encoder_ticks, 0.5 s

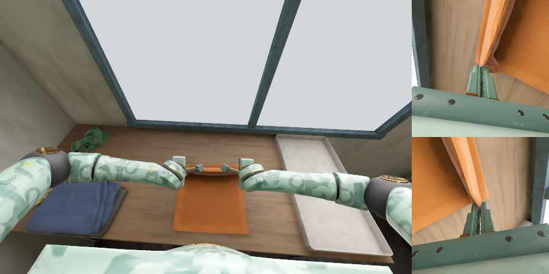R joints 51 34 -94 103 36 -82 23, 439 -135 868, 56 -1 -83, 83 -1 56, 5. L joints 58 32 -103 105 39 -82 29, 432 120 874, 55 -1 -83, -83 1 -55, 3. Torso joints 448. Base. Head 3 50. Camera 111 4 1481, 64 3 -77, 5 -100 0
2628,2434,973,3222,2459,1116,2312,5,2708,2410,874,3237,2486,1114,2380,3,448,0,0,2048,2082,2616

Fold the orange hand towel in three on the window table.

2715,2396,1017,3113,2597,1165,2176,0,2788,2389,917,3145,2613,1181,2243,0,448,0,0,2048,2082,2616
